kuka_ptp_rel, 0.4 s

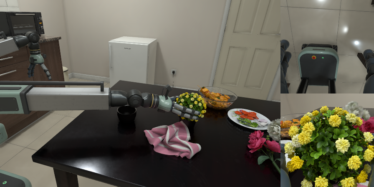R joints 66 89 274 0 -9 89, 425 -1027 98, 40 -90 -18, -92 -40 0, 126, tips 0 -80 143, 12 79 144, -12 79 144. L joints -25 104 189 0 -104 115, 586 -80 61, 0 0 -100, 0 -100 0, 126, tips 0 75 145, 12 -74 147, -12 -74 147. Torso joints 399. Camera -311 -1002 469, 88 24 -41, 28 -96 4

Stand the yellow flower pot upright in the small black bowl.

R: GRIP(121.2)
R: SET_thumb({thumb_x 0.0, thumb_y 2.7, thumb_z 0.2})
R: SET_index({index_x 0.0, index_y -12.3, index_z -0.5})
R: SET_middle({middle_x 0.0, middle_y 7.0, middle_z -2.1})
